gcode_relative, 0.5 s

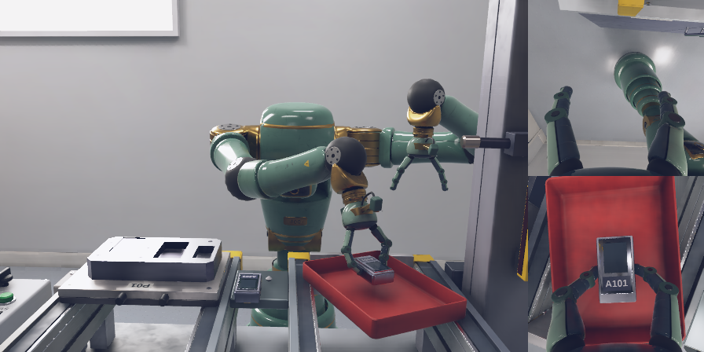R 567 103 942, 46 20 -87, 40 -92 0, 30, tips 0 -20 96, 0 21 96. L 320 236 1009, 0 0 -100, 0 -100 0, 83, tips 0 50 96, 0 -49 97. Camera 1227 -26 1215, -98 -4 -20, -5 100 0

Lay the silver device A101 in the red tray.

T1 G91 G1 X0.2 Y1.8 Z-9.9 A0.0 B0.0 C0.0 S15.6
